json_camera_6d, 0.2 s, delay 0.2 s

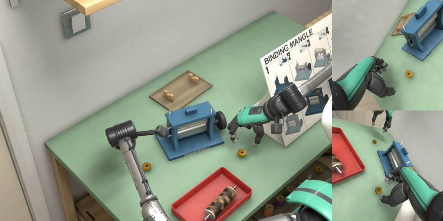R 235 89 1448, -1 71 70, -93 -26 26, 41, tips 15 19 125, 23 75 126, 7 74 125, -10 40 66, -21 39 59. L -110 122 1394, -1 71 70, 14 69 -71, 56, tips 15 -11 124, 21 -82 126, 4 -82 125, -13 -83 121, -28 -85 109. Base. Camera 1967, 1 -71 -70
{"right": {"position": [0.235, 0.089, 1.448], "rotation": [-0.369, 0.653, -0.661, -0.929, -0.265, 0.257], "gripper": 0.041, "thumb": [0.015, 0.019, 0.125], "index": [0.023, 0.075, 0.126], "middle": [0.007, 0.074, 0.125], "ring": [-0.010, 0.040, 0.066], "little": [-0.021, 0.039, 0.059]}, "left": {"position": [-0.110, 0.122, 1.394], "rotation": [0.990, -0.095, 0.106, 0.142, 0.693, -0.706], "gripper": 0.056, "thumb": [0.015, -0.011, 0.124], "index": [0.021, -0.082, 0.126], "middle": [0.004, -0.082, 0.125], "ring": [-0.013, -0.083, 0.121], "little": [-0.028, -0.085, 0.109]}, "base": [0.000, 0.000, 0.000]}

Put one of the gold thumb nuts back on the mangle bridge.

{"right": {"position": [0.235, 0.096, 1.455], "rotation": [-0.371, 0.652, -0.661, -0.929, -0.266, 0.259], "gripper": 0.041, "thumb": [0.015, 0.019, 0.125], "index": [0.023, 0.075, 0.125], "middle": [0.007, 0.074, 0.125], "ring": [-0.010, 0.040, 0.066], "little": [-0.021, 0.039, 0.059]}, "left": {"position": [-0.110, 0.122, 1.394], "rotation": [0.990, -0.095, 0.106, 0.142, 0.693, -0.706], "gripper": 0.056, "thumb": [0.015, -0.011, 0.124], "index": [0.021, -0.082, 0.126], "middle": [0.004, -0.082, 0.125], "ring": [-0.013, -0.082, 0.121], "little": [-0.028, -0.085, 0.109]}, "base": [0.000, 0.000, 0.000]}
